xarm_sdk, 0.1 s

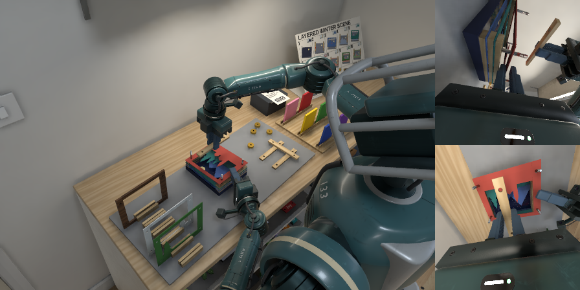R 537 -68 951, 0 1 -100, -100 4 0, 17. L 447 -69 876, 86 -51 -5, 6 0 100, 10. Base. Camera 9 515 1694, 48 -55 -69, -73 -68 3
right.set_servo_cartesian([537.2, -67.7, 950.8, -179.8, 0.4, -92.5])
right.set_gripper_position(129)
left.set_servo_cartesian([446.6, -68.6, 876.1, 93.0, 1.5, 59.3])
left.set_gripper_position(74)
base.move(0.0, 0.0, 0.0)

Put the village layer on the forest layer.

right.set_gripper_position(0)
left.set_servo_cartesian([444.2, -68.3, 876.1, 92.9, 1.4, 59.3])
left.set_gripper_position(75)
